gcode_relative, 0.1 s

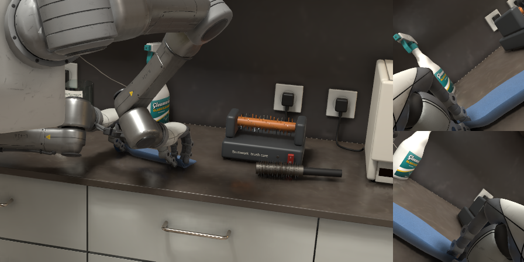R 556 212 930, 42 21 -88, 79 38 47, 0, tips 16 33 133, 24 48 134, 3 49 134, -11 51 132. L 478 364 929, 42 22 -88, -78 -42 -47, 0, tips 17 -40 134, 25 -52 135, 5 -51 135, -11 -51 132. Camera -291 -1160 1529, 52 79 -31, 84 -54 5

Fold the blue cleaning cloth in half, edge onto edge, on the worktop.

T1 G91 G1 X0.0 Y0.0 Z0.0 A0.0 B0.0 C0.0 S0.5
